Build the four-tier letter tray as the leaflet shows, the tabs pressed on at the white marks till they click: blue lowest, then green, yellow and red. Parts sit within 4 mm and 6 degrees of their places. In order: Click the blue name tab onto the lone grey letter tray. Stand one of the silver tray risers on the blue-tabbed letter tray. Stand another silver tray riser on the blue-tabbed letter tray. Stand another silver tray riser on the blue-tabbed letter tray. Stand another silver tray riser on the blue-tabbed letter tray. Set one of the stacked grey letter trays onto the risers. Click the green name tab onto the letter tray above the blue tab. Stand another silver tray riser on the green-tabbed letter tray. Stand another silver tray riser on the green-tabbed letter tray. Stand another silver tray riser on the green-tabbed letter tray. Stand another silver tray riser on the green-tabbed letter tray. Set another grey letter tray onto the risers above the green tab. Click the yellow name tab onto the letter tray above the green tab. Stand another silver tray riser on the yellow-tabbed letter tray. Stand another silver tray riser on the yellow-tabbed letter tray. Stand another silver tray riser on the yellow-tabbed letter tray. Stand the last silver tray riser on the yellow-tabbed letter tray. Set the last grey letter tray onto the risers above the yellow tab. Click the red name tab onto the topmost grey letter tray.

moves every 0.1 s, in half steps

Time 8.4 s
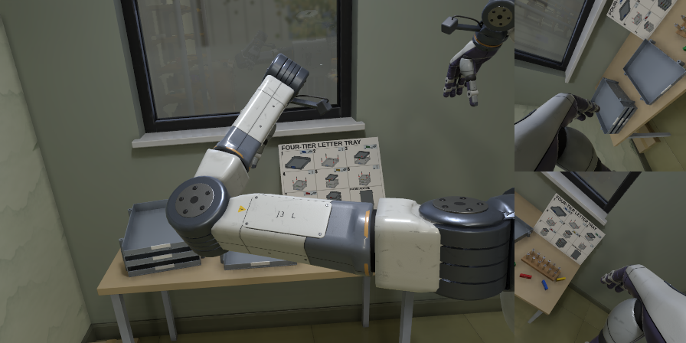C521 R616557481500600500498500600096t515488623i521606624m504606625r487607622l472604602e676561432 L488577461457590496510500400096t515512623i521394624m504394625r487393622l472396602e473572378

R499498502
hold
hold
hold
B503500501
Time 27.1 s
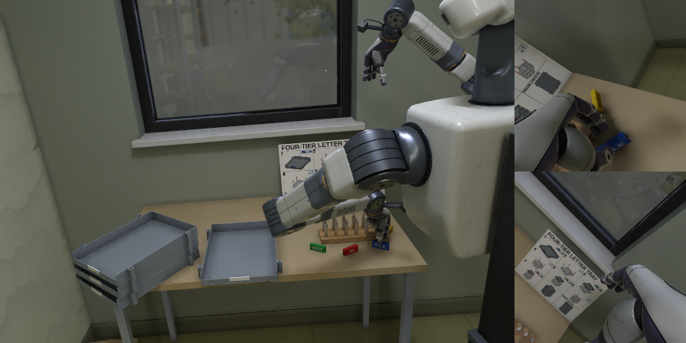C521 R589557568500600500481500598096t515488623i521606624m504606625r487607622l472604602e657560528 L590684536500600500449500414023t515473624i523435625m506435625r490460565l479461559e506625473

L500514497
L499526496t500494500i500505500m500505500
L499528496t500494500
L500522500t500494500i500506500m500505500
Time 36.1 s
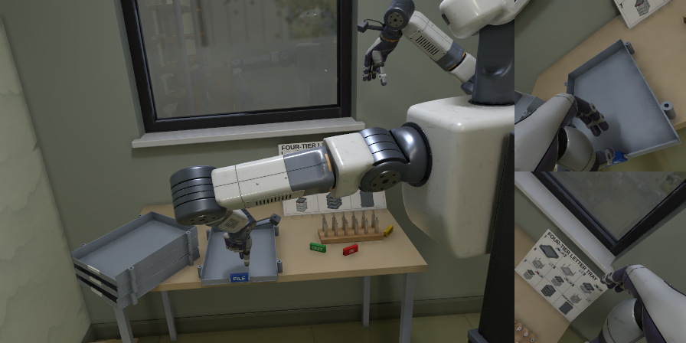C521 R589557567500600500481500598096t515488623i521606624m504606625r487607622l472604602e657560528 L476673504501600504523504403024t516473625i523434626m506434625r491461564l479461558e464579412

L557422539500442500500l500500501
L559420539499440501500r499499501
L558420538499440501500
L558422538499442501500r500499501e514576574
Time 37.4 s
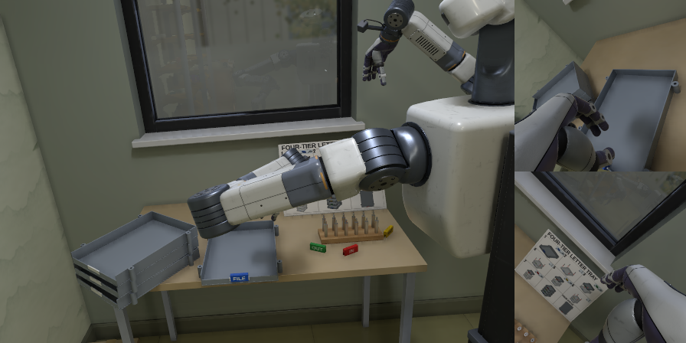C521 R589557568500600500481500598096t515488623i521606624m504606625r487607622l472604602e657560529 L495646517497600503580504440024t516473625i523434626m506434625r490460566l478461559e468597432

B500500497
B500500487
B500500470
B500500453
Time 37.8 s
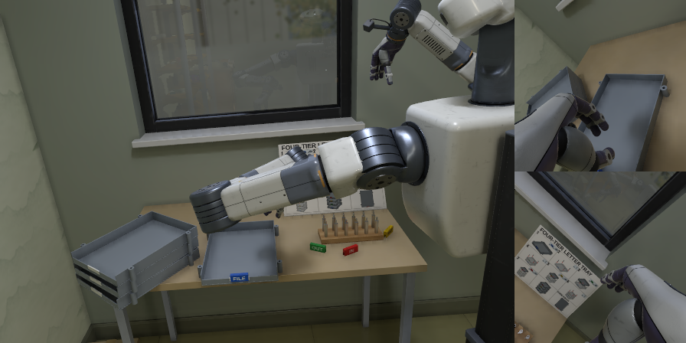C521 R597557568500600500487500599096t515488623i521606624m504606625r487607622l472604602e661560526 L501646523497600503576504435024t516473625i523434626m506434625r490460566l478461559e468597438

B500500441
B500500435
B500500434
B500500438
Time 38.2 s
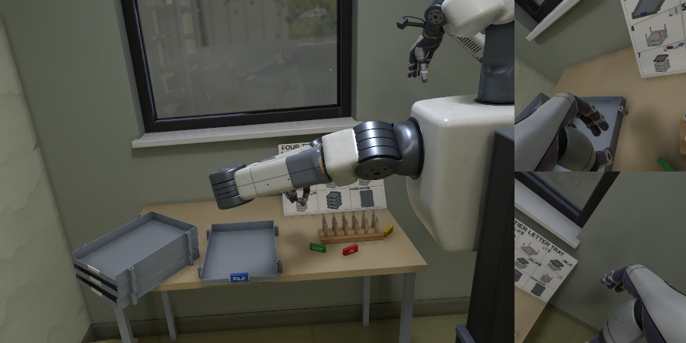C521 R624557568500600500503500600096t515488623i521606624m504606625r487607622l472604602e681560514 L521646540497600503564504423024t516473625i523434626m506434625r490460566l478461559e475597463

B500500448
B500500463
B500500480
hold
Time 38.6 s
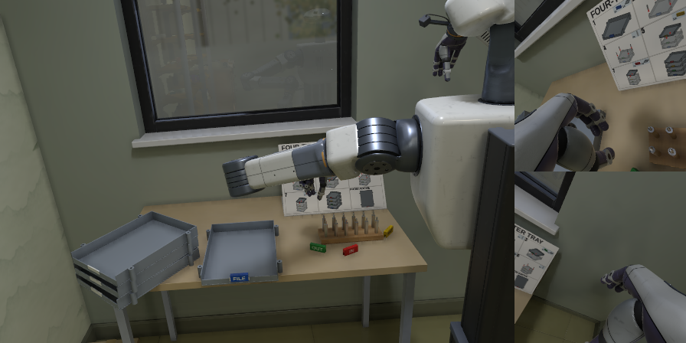C521 R642557565500600500515500599096t515488623i521606624m504606625r487607622l472604602e692560505 L536646549497600504554504416024t516473625i523434626m506434625r490460566l478461559e481597479

hold
hold
hold
hold
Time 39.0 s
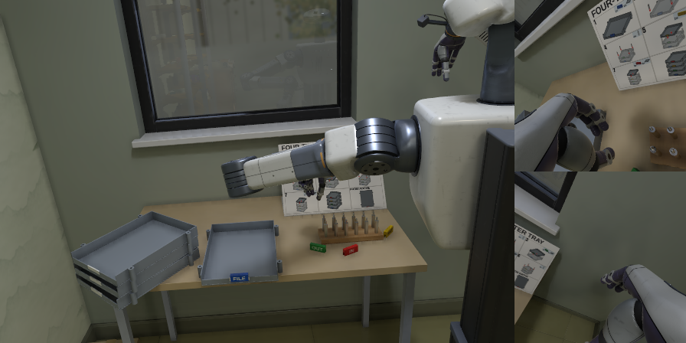C521 R641557565500600500515500599096t515488623i521606624m504606625r487607622l472604602e692560505 L536646549498600504555504416024t516473625i523434626m506434625r490460566l478461559e481597478

L508512502500494500500
L515526505500486500500
L529552509500474500500
L541568512499466502500
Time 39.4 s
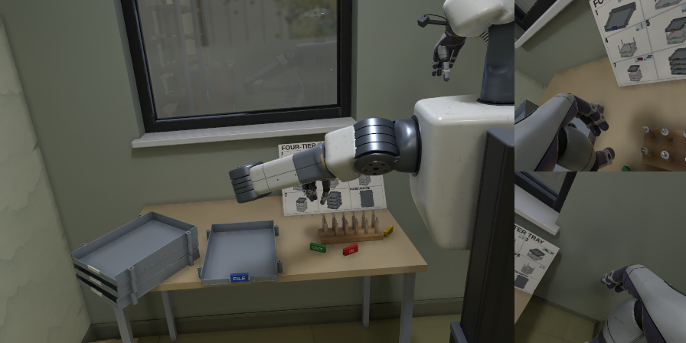C521 R641557564500600500515500599096t515488623i521606624m504606625r487607622l472604602e692560505 L540653550498600504565504424024t516473625i523434626m506434625r490460566l478461559e486603482

L543580511499464502500
L537578511501470503500
L522564506502482501500
L510546502500490500500
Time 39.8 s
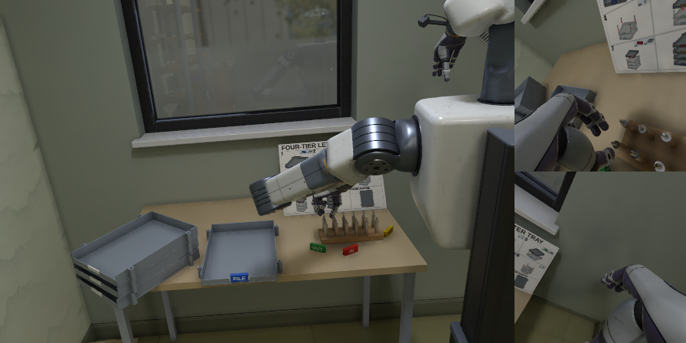C521 R641557565500600500515500599096t515488623i521606624m504606625r487607622l472604602e692560505 L546667552496600503577505436024t516473625i523434626m506434625r490460566l478461559e498616488

L502524501
hold
hold
hold
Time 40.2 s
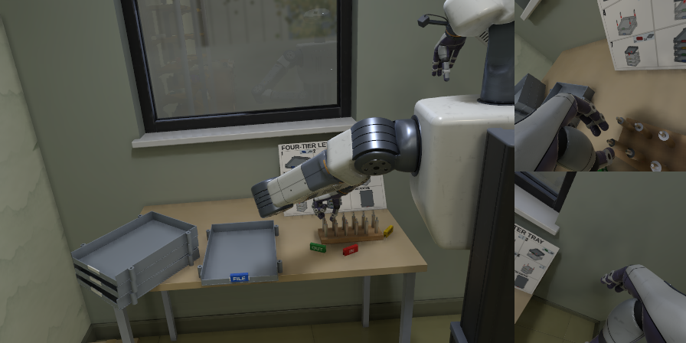C521 R641557565500600500515500599096t515488623i521606624m504606625r487607622l472604602e692560505 L546669552496600503578505437024t516473625i523434626m506434625r490460566l478461559e499617488

L497520501503502499500e496498498
L496542503t499494500i500506500m500505500
L497552501
L500544500500502500500t500494500i500506500m500505500
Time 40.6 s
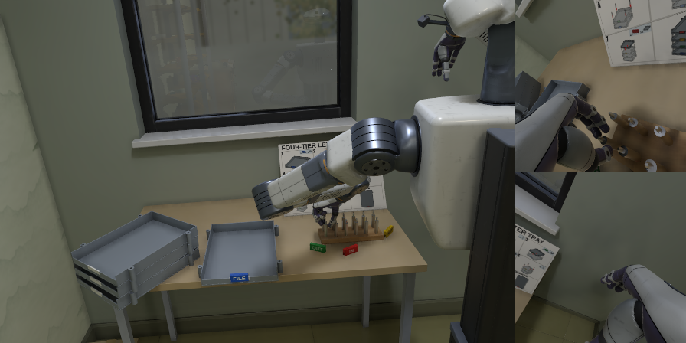C521 R641557565500600500515500599096t515488623i521606624m504606625r487607622l472604602e692560505 L546677552496600504577505437014t515468625i523439626m506439625r490460566l478461559e499619487

L500526500t500495500i500506500m500505500
Lt500495500i500506500m500505500
Lt500495500i500507500m500505500
Lt500498499i500506499m500501499
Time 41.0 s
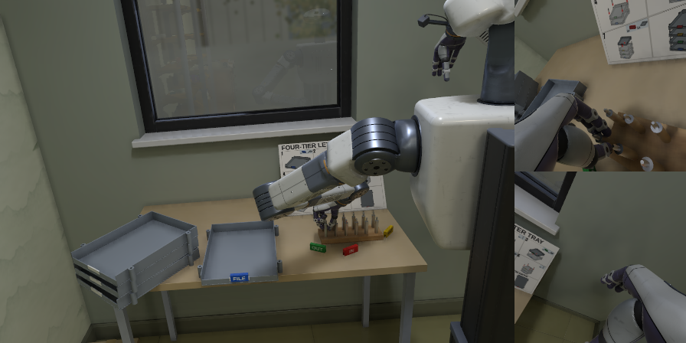C521 R641557565500600500515500599096t515488623i521606624m504606625r487607622l472604602e692560505 L546679552496600504577505436006t515465625i524445626m506442626r490460566l478461559e500620486

Lt501493497i500503498m500503498
Lt501488496i499503498m499505498r500500497l501500498
hold
Lt501491497m500505498r500500497l501500497
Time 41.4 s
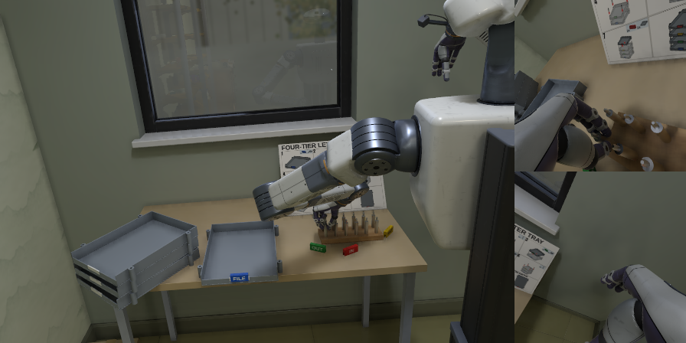C521 R641557565500600500515500599096t515488623i521606624m504606625r487607622l472604602e692560505 L546679552496600504577505436004t515463624i524446625m506442626r490460564l479461558e500620486

Lm500506497r500500497
Lr500500497l501500498
Lr500500497l500500498
hold
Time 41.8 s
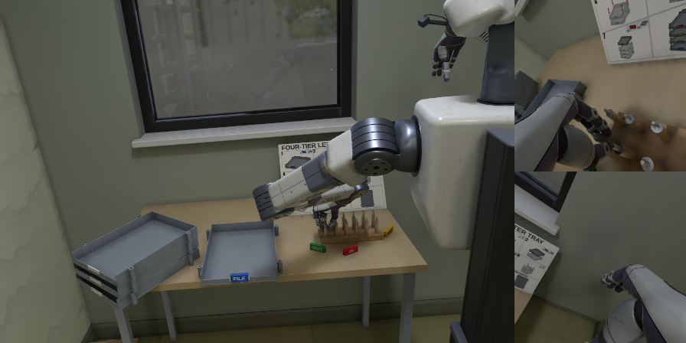C521 R641557565500600500515500599096t515488623i521606624m504606625r487607622l472604602e692560505 L546679552496600504577505436004t516463624i524446625m506442625r491460560l479461555e500620486

Lt499492498m500505498r500499497l500500498
hold
Ll500499498
Lr499499498
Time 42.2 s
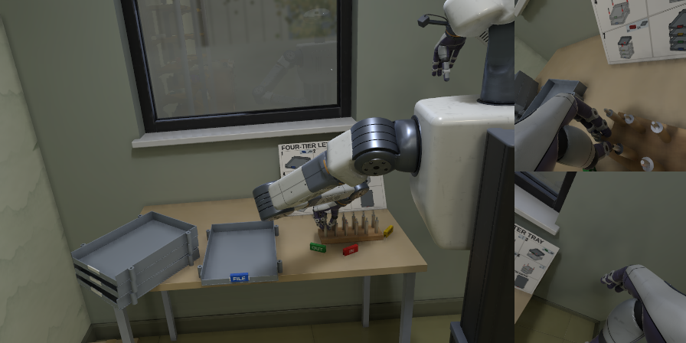C521 R641557565500600500515500599096t515488623i521606624m504606625r487607622l472604602e692560505 L546679552496600504577505436004t515463624i524446625m506442625r491459557l479460553e500620486

L500496500
L497472501
L488448501500498500500r500498499l500499499
L455444507500496500500
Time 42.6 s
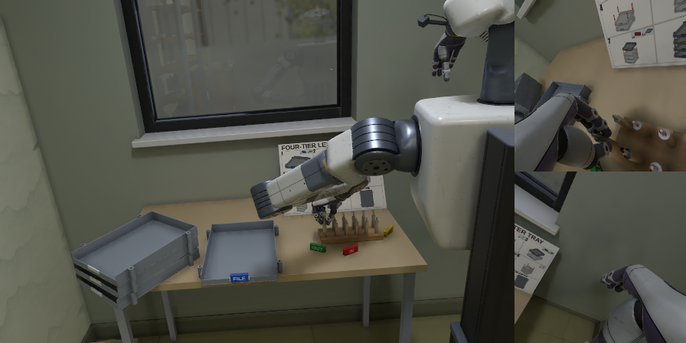C521 R641557565500600500515500599096t515488623i521606624m504606625r487607622l472604602e692560505 L544672552496600504577505437004t515463624i524446625m506442626r490458556l478459551e498618486

L419456513500492500500e451452482
L394472519500490500500e446446474
L385484519500490500500
L383492518500490500500
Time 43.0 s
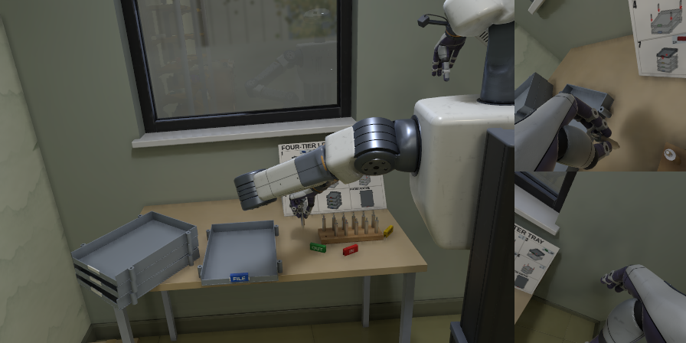C521 R641557565500600500515500599096t515488623i521606624m504606625r487607622l472604602e692560505 L523667556496600503581505442004t515463624i524446625m506442626r490457556l478459551e488608482

L383494518500490500500
L383494518500490500500
L383494518500490500500
L383492518500490500500t499491497i499504498m500506497l500499500
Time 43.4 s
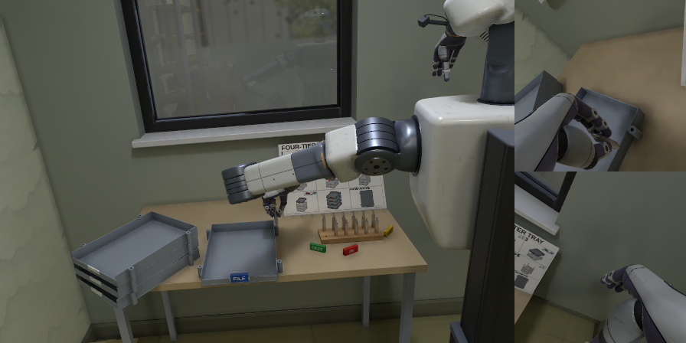C521 R641557565500600500515500599096t515488623i521606624m504606625r487607622l472604602e692560505 L499666559496600503585505448004t515463624i524446625m506442625r490457556l478459551e481600475

L383492518500488500500t499490497
L385492519502488501500t499489496i499504498m500507496e485468491
L384494521502490501500t500488496
L385492519502490501500
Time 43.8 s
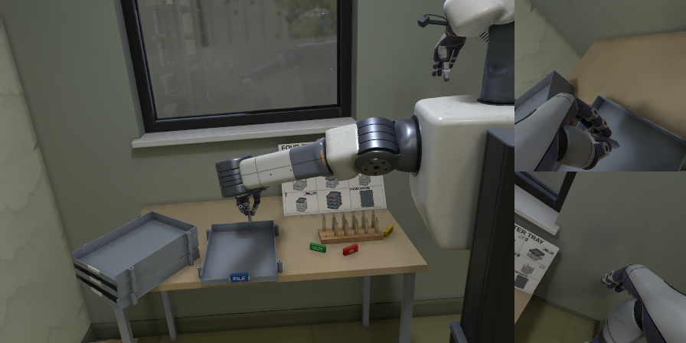C521 R641557565500600500515500599096t515488623i521606624m504606625r487607622l472604602e692560505 L479665563496600503588505454003t515463624i524446625m506442625r490457556l478458551e478594473

L383492518500490500500i499505499
L383492518500490500500
L385496519499490502500
L385500519501488503500
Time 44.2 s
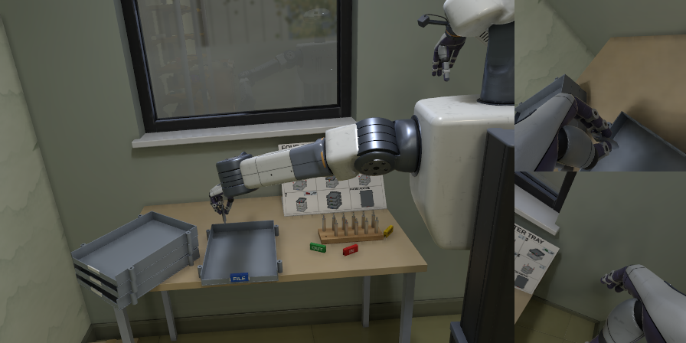C521 R641557565500600500515500599096t515488623i521606624m504606625r487607622l472604602e692560505 L455664566496600502592504460003t515463624i524446625m506442625r490457556l478458551e479594474

L392508518502490501500
L423524513502494501500
L457534506501496503500
L485526504
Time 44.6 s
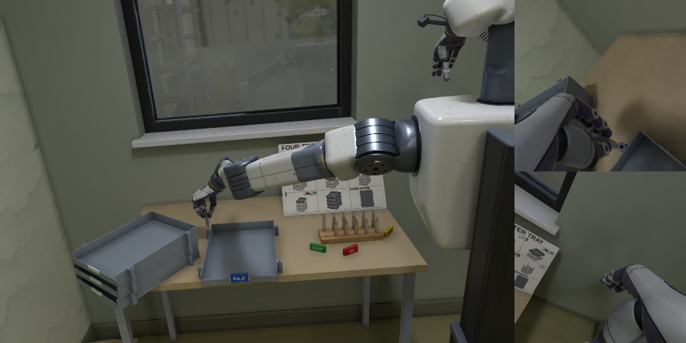C521 R641557565500600500515500599096t515488623i521606624m504606625r487607622l472604602e692560505 L438668569496600502593505465003t515463624i524446625m506442625r490457556l478458551e483599480

hold
L502502501500500500500
hold
hold
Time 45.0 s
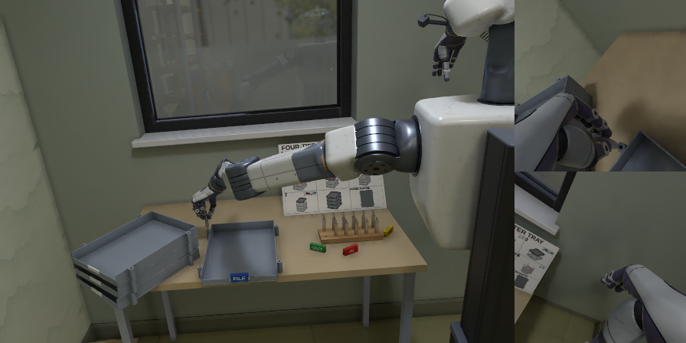C521 R641557565500600500515500599096t515488623i521606624m504606625r487607622l472604602e692560505 L438669569495600502594505465003t515463624i524446625m506442625r490457556l478458551e484599481

L500500500502500501500
L502502501504500502500
L502504501505500503500
L502508501
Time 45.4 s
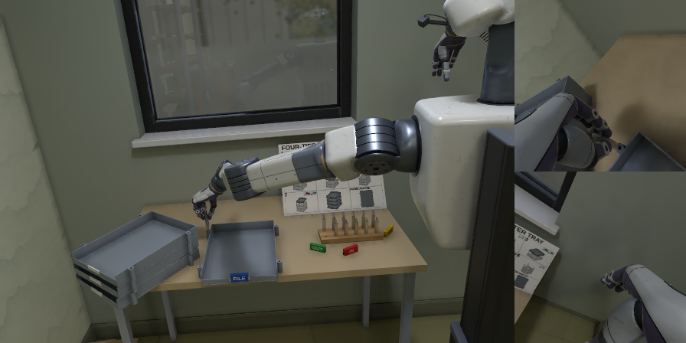C521 R641557565500600500515500599096t515488623i521606624m504606625r487607622l472604602e692560505 L438670569494600505594507465003t515463624i524446625m506442625r490457556l478458551e483600480

L500510500
L502512501
hold
L500504500
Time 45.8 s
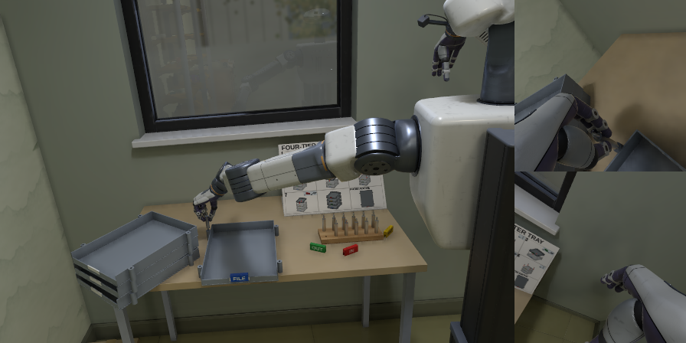C521 R641557565500600500515500599096t515488623i521606624m504606625r487607622l472604602e692560505 L438671569494600505594507465003t515463624i524446625m506442625r490457556l478458551e484601480

hold
L500504500
L500508500
L500512500
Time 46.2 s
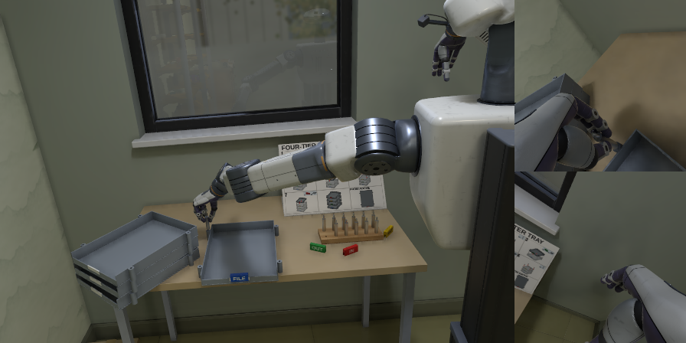C521 R641557565500600500515500599096t515488623i521606624m504606625r487607622l472604602e692560505 L438672569494600505594507465003t515463624i524446625m506442625r490457556l478458551e484601481

L500512500
L500512500
L500508500
hold
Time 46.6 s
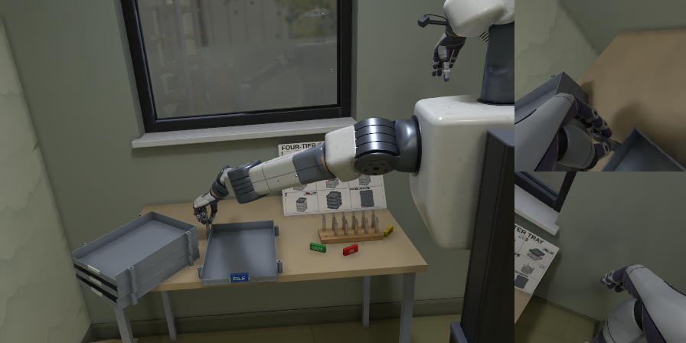C521 R641557565500600500515500599096t515488623i521606624m504606625r487607622l472604602e692560505 L438674569494600505594507465003t515463624i524446625m506442625r490457556l478458551e485602481

L500500500
hold
hold
hold
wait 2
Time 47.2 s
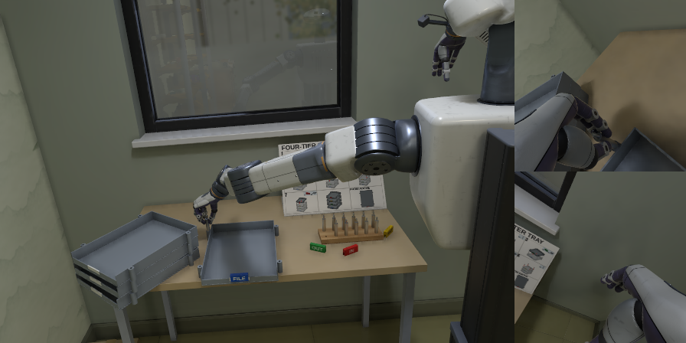C521 R641557565500600500515500599096t515488623i521606624m504606625r487607622l472604602e692560505 L438674569494600505594507465003t515463624i524446625m506442625r490457556l478458551e485602481

Lt500491497i499504498m500506498
Lt500497499i500501499m500502499
Lt500501500i500499500m500499500
Lt500503500i500497500m500497500
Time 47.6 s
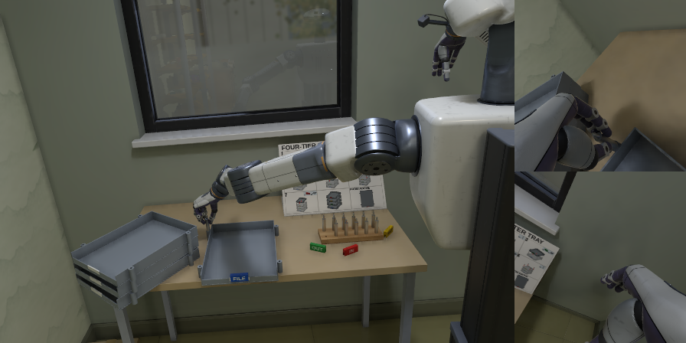C521 R641557565500600500515500599096t515488623i521606624m504606625r487607622l472604602e692560505 L438674569494600505594507465005t515464624i524446625m506441625r490457556l478458551e485602481

Lt500505500i500495500m500495500
L501496498t500509500i501488500m500491500r500502504l501502502
L503472499t500507500i499490500m500494500r500501504l500501503
L510444498t500504500i499494500m500498500r500502507l500501504
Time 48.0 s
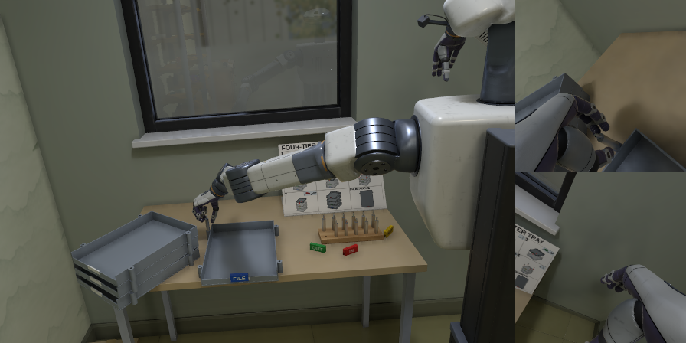C521 R641557565500600500515500599096t515488623i521606624m504606625r487607622l472604602e692560505 L438673569494600505594507465022t515472624i525435625m507433625r490458559l478459553e484601480

L537424497498504499500r500500504l500501503
L567424494498506499500r500500503l501502504
L594442493498508499500r500500502
L610466492498510499500r500500502l501501503
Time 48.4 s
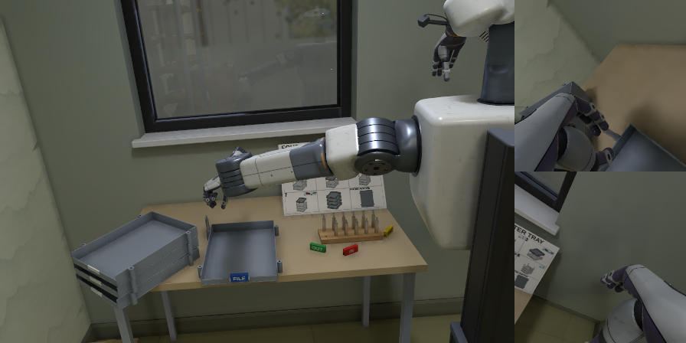C521 R641557565500600500515500599096t515488623i521606624m504606625r487607622l472604602e692560505 L450658568494600505592507462024t515473624i524434625m506434625r490459563l478461558e479594475

L619490492498512499500r500500502
L621502493498510499500r500501501
L621510493498510499500r500501501
L621510493499510497500e509512513
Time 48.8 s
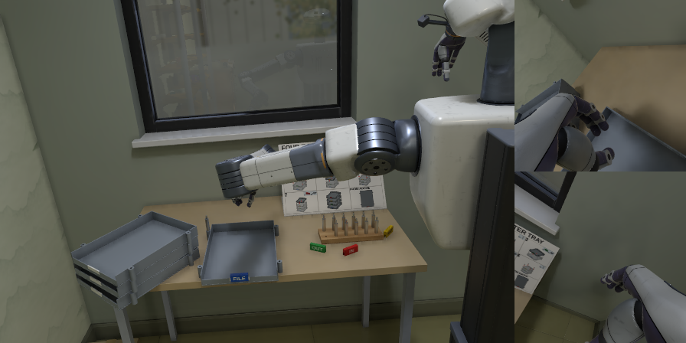C521 R641557565500600500515500599096t515488623i521606624m504606625r487607622l472604602e692560505 L477658566494600504589507455024t515473624i524434625m506434625r490460566l479462559e478595474

L621510493499512497500
L621510493498512499500
L619510492498510499500
L621510493498510499500
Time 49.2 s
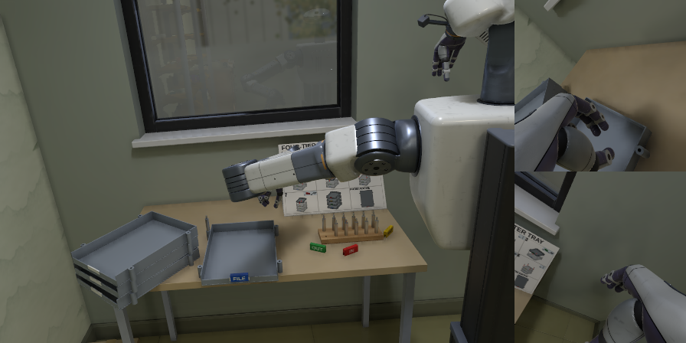C521 R641557565500600500515500599096t515488623i521606624m504606625r487607622l472604602e692560505 L501659565495600504585506448024t515473624i524434625m506434625r490460566l479462559e482599478

L619510492498510499500
L619510492498512499500
L621510491498512499500e544538538
L621510491498512499500e551536542
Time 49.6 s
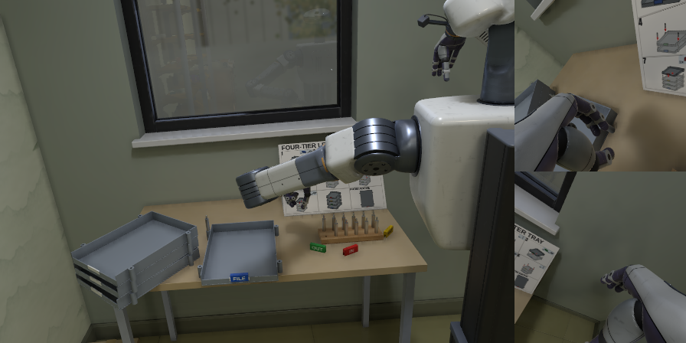C521 R641557565500600500515500599096t515488623i521606624m504606625r487607622l472604602e692560505 L525661563496600504581506441024t515473624i524434625m506434625r490460566l479462559e490608484

L616514493498510499500e556538540
L607522493498508499500e558540536
L578534495498506499500
L544540496
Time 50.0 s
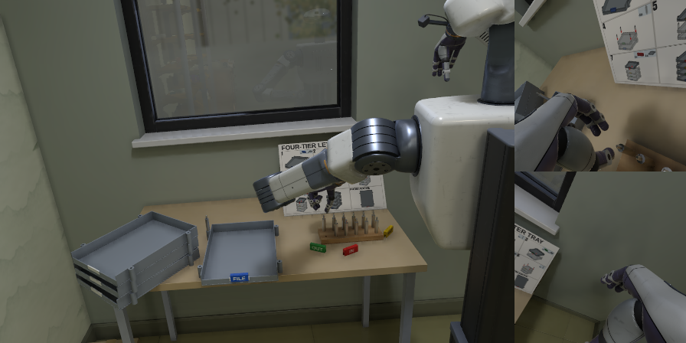C521 R641557565500600500515500599096t515488623i521606624m504606625r487607622l472604602e692560505 L544667562496600503578505437024t515473624i524434625m506434625r490460566l479462559e500615491

L516530499500502500500
hold
hold
hold
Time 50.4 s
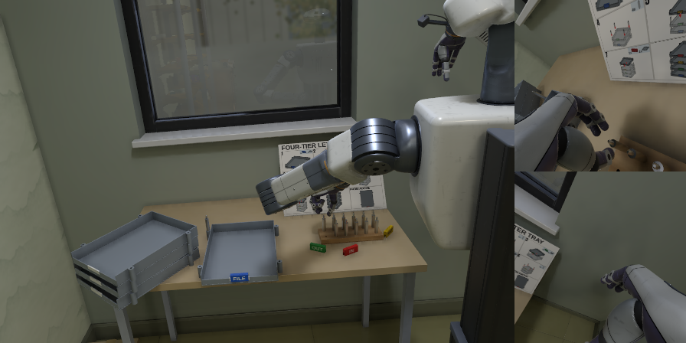C521 R641557565500600500515500599096t515488623i521606624m504606625r487607622l472604602e692560505 L545669562496600503577505437024t515473624i524434625m506434625r490460566l479462559e502617492

L502520501
L501542503t500495500i500504500m500505500
L500550500
L500542500t500495500i500504500m500505500
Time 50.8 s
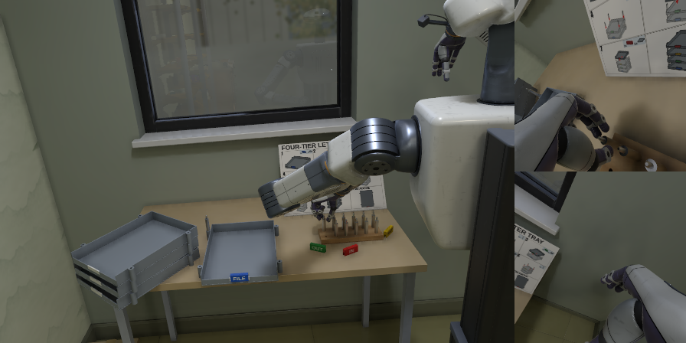C521 R641557565500600500515500599096t515488623i521606624m504606625r487607622l472604602e692560505 L546677562496600503577505437016t515469624i524437625m506438625r490460566l479462559e504620491

L500528500t500496500i500504500m500505500
Lt500496500i500504500m500505500
Lt500496500i500504500m500505500
Lt500499500i500505500m500501500
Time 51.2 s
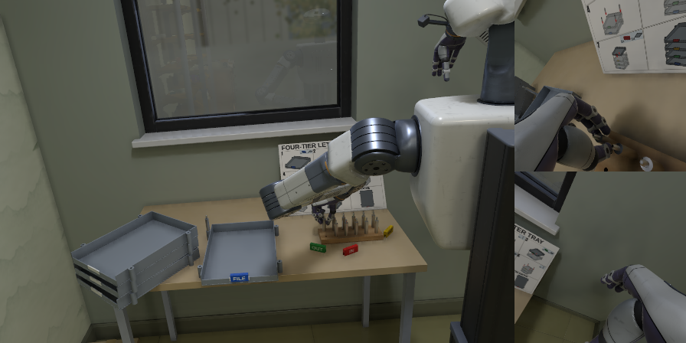C521 R641557565500600500515500599096t515488623i521606624m504606625r487607622l472604602e692560505 L546679562496600503577505437009t515466625i524441625m507443626r490460566l479462559e504621490

Lt500501500i500505500
Li500505500
Lt500497500i500501500m500501500
Lt500492498i499501499m500503499l500499500
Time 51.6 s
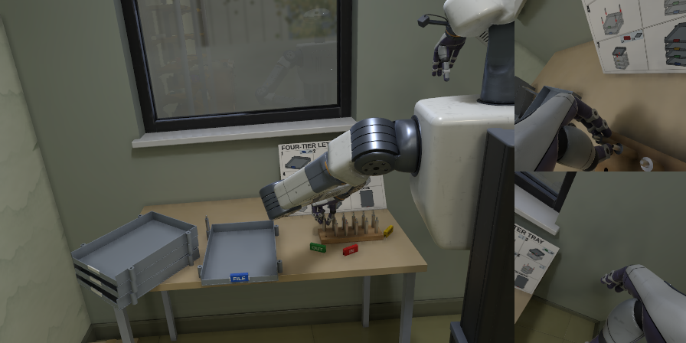C521 R641557565500600500515500599096t515488623i521606624m504606625r487607622l472604602e692560505 L546679562496600503577505437007t515467625i524446626m507443626r490460566l479462559e504621490

Lt501488497i499502499m499505498r500500497l500500498
L498486499i499504498l501500497
L496460498i499505498m499506497r500500497l501500497
L476442489501488498500r500500497l501499497
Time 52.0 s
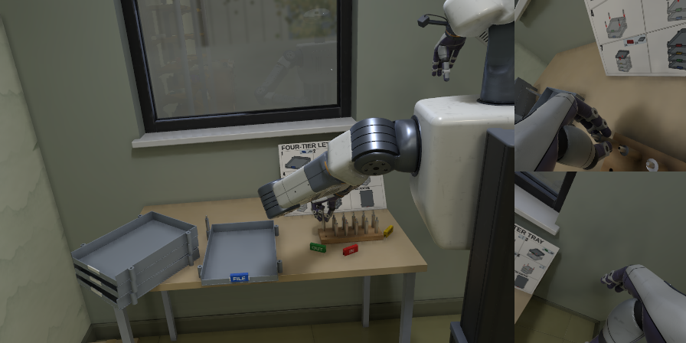C521 R641557565500600500515500599096t515488623i521606624m504606625r487607622l472604602e692560505 L545674562496600503578505437004t516463625i524446625m506443625r490460562l479461556e503620490

L444446474501470498500t500491497r500500497e466472488
L413464459498456499500m500506498r500500497l500500498
L398482454498450499500t500489496i499505498m500507497r500500497l500500498
L394492453498448499500t500488496l500500498
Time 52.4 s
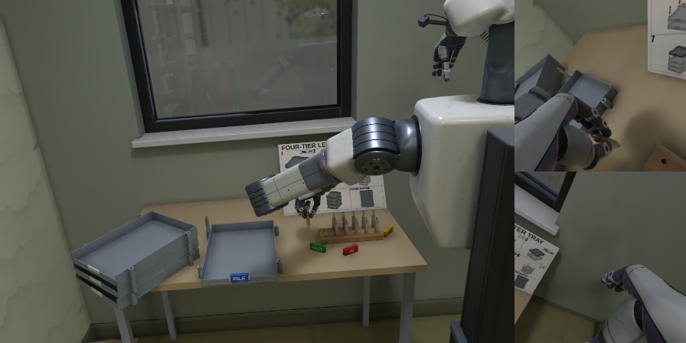C521 R641557565500600500515500599096t515488623i521606624m504606625r487607622l472604602e692560505 L528668554497600502593504463003t516463624i524446625m506443625r491460559l479461553e496615486

L394496452499446502500t500490496r500499498l500499498
L394494452499446502500t500489496
L392496452499446502500t499490497r499499499l500499499e461470466
L392494452499446502500t499491497i499504499m500506497r499499499l500499499
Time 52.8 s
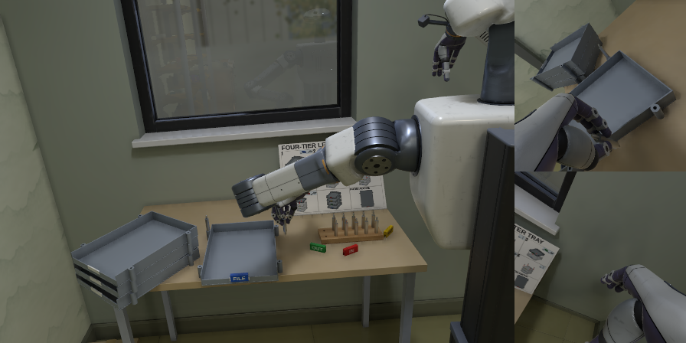C521 R641557565500600500515500599096t515488623i521606624m504606625r487607622l472604602e692560505 L509667545496600500600504495003t516463624i524446625m506443625r490459557l479460552e487610478

L394494453500446500500t499492498i499503499m500506498
L394494453498446499500t499490497i499504499r500499499l500499499
L394494453498446499500t499491498i499503499r500499499
L394494452499446502500
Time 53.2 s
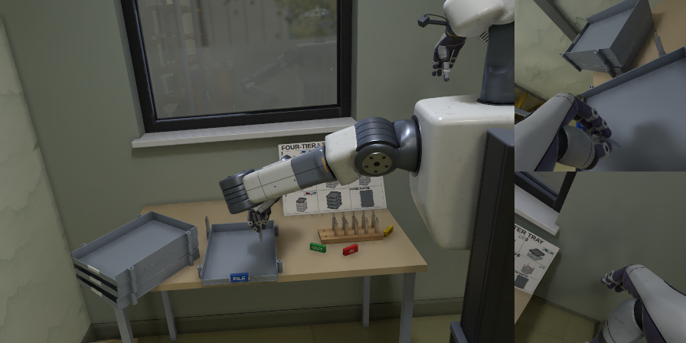C521 R641557565500600500515500599096t515488623i521606624m504606625r487607622l472604602e692560505 L485666534496600498593504537004t515463625i524446625m506443626r490458556l478458551e480604470

L392494452499446502500
L394496453499448502500
L394496453498448499500
L394494453498446499500e484464486
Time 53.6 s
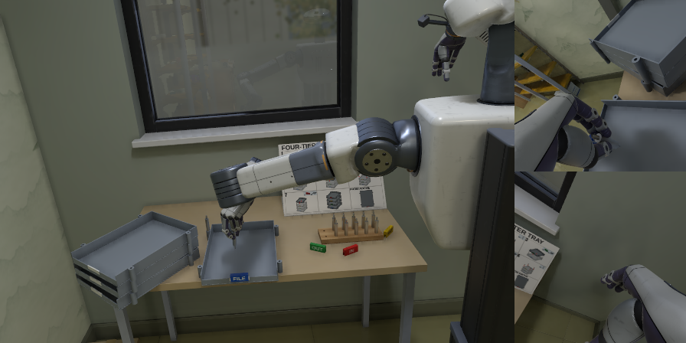C521 R641557565500600500515500599096t515488623i521606624m504606625r487607622l472604602e692560505 L466665525497600497576505565004t515463625i523446625m506443626r490458556l478458551e476597465

L394494453500446500500
L396496453499448502500
L397504452499448502500t499489496i499504498m500507496r500499500
L417516461500458500500t499491497i499504499m500507497
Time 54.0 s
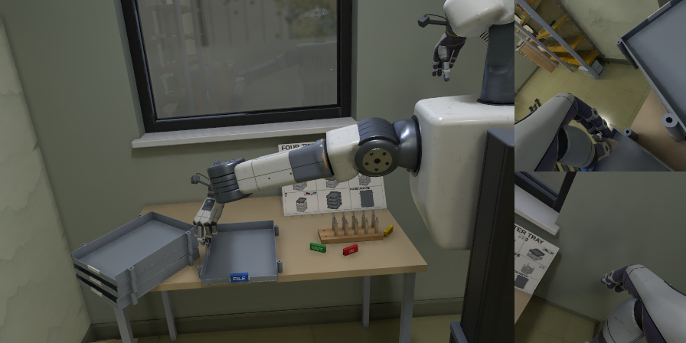C521 R641557565500600500515500599096t515488623i521606624m504606625r487607622l472604602e692560505 L445664516498600495547505588004t515463625i523446625m506443626r490458556l478458551e474593464

L446532474500472500500t499489496
L474532490499488502500i499505498m500508496
L493518497499496502500t500488496
Lt499490496i499504498m500507496
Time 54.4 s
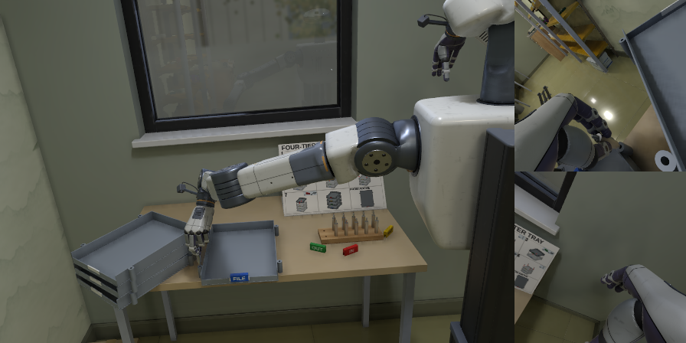C521 R641557565500600500515500599096t515488623i521606624m504606625r487607622l472604602e692560505 L437670512499600495535505594003t515463625i524447625m506443626r490457556l478458551e476597466

Lt499491497i499502499m500506497
L500500500
hold
L497502501499500497500
